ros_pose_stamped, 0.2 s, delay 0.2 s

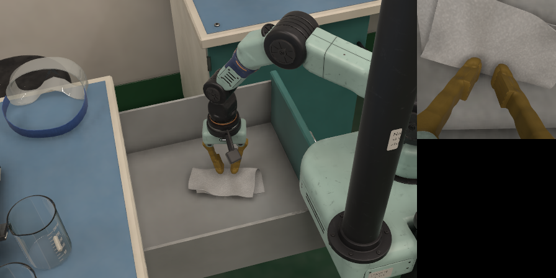R 312 249 24, 0 0 -100, 29 96 0, 14. Camera -449 408 889, 70 -11 -71, -23 -97 -7
pose: {position: {x: 0.3118, y: 0.2485, z: 0.0243}, orientation: {x: -0.147, y: -0.989, z: 0.001, w: 0.000}}
gripper: {position: 0.0142}

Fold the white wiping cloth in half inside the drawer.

pose: {position: {x: 0.3120, y: 0.2487, z: 0.0207}, orientation: {x: -0.147, y: -0.989, z: 0.001, w: 0.000}}
